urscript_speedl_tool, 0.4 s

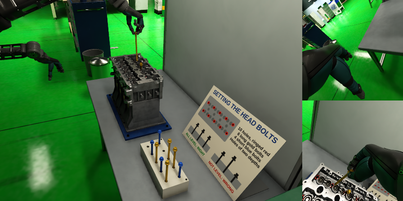R -82 329 1201, 4 100 1, 93 -4 37, 4, tips 15 36 124, 24 54 126, 6 56 126, -10 43 55. L -594 619 1272, 0 100 0, -31 0 -95, 96, tips 15 12 123, 21 -106 124, 4 -106 125, -13 -107 122. Camera 782, 0 54 84, 100 0 0

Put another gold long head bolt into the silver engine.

speedl(in_tool([-0.003, -0.005, 0.030, -0.01, 0.07, 0.00]), a=5) # right
rq_move(255) # right
set_thumb([-0.003, -0.002, 0.001]) # right
set_index([0.000, 0.000, 0.000]) # right
set_middle([0.000, 0.000, 0.000]) # right
set_ring([0.000, 0.000, 0.000]) # right
speedl(in_tool([0.000, 0.000, 0.000, 0.00, 0.00, 0.00]), a=5) # left
rq_move(0) # left
set_thumb([0.000, 0.000, 0.000]) # left
set_index([0.000, 0.000, 0.000]) # left
set_middle([0.000, 0.000, 0.000]) # left
set_ring([0.000, 0.000, 0.000]) # left
